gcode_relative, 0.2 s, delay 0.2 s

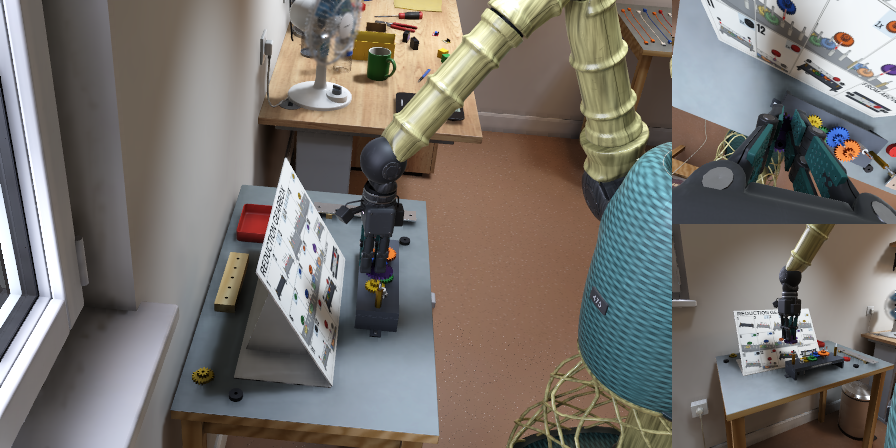R 619 -165 177, 0 1 -100, -13 -99 -1, 13. Camera 1021 1069 1123, -21 -81 -55, -98 21 7

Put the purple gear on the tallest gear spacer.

G91 G1 X-12.6 Y-46.1 Z1.4 A0.0 B0.1 C0.9 S8.4
